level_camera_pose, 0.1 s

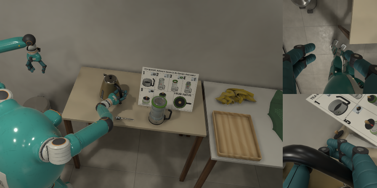R -26 1339 1293, 66 3 75, 58 62 -53, 0, tips 0 4 141, 12 3 144, -12 5 144. L -602 1141 1258, 0 100 -2, 98 0 -19, 55, tips 0 37 146, 12 -36 147, -12 -35 146. Base. Camera 1469, 5 72 69, 100 -7 0
R494835573566503575558562447000t500500500i500500500m500500500 L349785564500600498598500481055t500500500i500500500m500500500 B500500500

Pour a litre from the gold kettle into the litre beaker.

R493835573567501574560557444000t500505495i500494496m500495497
